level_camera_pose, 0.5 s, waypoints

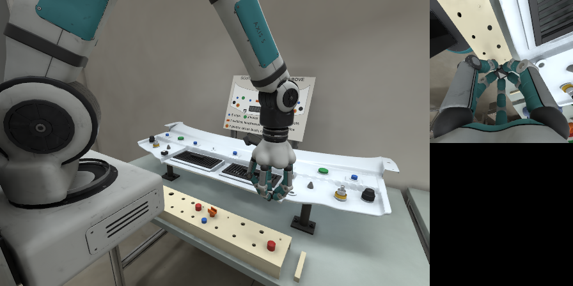R 152 301 478, 3 100 1, 93 -2 -37, 26, tips 0 -24 146, 17 -6 146, 12 16 145, -12 16 146, -16 -5 146. Base. Camera 485, 0 33 95, 100 -1 0
R538575370503600501593498463026t500500500i500500500m500500500r500500500l500500500 B500500500

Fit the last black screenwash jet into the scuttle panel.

R549569376497600498524498403012t500513494i482506489m492486492r508485492l516505490
